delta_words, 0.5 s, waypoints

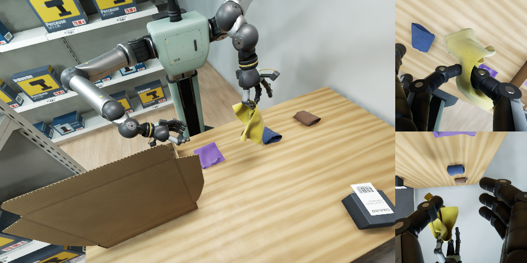R -133 584 511, 77 57 29, -35 0 94, 49, tips 0 -34 145, 23 32 147, 0 33 147, -23 33 147. L 160 453 518, 19 97 -18, -69 0 -73, 0, tips 0 12 143, 23 -77 145, 0 -5 143, -23 -77 145. Base. Camera 805, -9 74 66, 99 12 0

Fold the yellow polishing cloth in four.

R right 0 open 1t500500500i500500500m500500500 L left 42 up 10 away 43 tipaway 3 ccw 6 tipleft 4t500493497i500500500m500509496r500500500 B500500500
